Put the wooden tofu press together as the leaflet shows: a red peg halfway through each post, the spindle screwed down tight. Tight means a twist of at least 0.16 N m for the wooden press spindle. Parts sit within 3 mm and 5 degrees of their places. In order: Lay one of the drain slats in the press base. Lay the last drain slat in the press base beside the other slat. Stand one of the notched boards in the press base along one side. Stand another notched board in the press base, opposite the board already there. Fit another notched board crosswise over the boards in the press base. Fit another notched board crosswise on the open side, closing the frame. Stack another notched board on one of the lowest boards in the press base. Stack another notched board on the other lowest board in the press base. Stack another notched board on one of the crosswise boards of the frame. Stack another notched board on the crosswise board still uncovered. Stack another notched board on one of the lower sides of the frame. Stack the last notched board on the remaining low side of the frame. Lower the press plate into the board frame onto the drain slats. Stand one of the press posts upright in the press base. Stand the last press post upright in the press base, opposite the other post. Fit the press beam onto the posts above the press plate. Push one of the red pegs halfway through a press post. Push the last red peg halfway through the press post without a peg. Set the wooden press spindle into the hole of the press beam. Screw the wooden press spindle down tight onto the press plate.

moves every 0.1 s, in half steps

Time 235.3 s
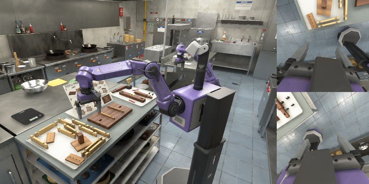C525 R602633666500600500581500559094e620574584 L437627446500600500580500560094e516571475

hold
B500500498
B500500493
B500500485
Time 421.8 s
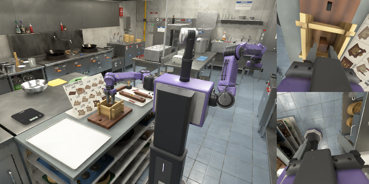C525 R712613557500600500585500447094e643554510 L444671563499600500415499553040e515626609

L501444498
L501450498
L500458500
L500470500
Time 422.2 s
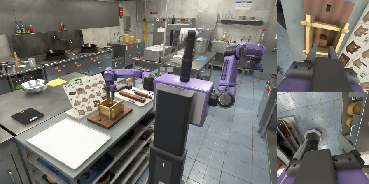C525 R712613557500600500585500447094e643554510 L445663563499600500415499553040e514622610

L500480500
hold
L500496500
hold
hold
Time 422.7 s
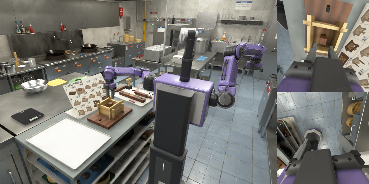C525 R712613557500600500585500447094e643554510 L444660563499600500415499553040e514621610

Le502490501
Le507462503
Re499498502 Le512430503
Le513410499
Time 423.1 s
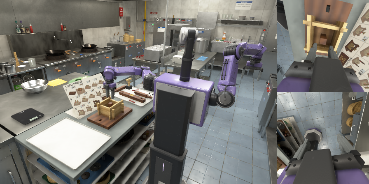C525 R712613557500600500585500447094e643553510 L444660563499600500415499553040e514615610

Le512402492
Le511400485
Le509398478
Le508396471
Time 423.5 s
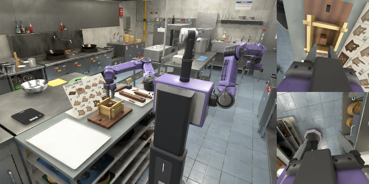C525 R713613557500600500585500447094e643554510 L445660563499600500415499553040e516598608

Le505394463
Le502396455
Le499398447
Le495402439
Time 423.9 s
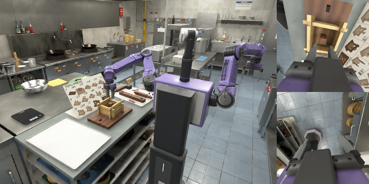C525 R713613557500600500585500447094e643554510 L445660563499600500415499553040e516579600

Le492406431
Le488412425
Le488424427
hold
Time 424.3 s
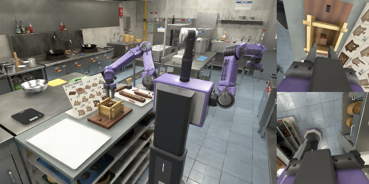C525 R712613557500600500585500447094e643554510 L444660563499600500415499553040e514563588

hold
L500500500
hold
hold
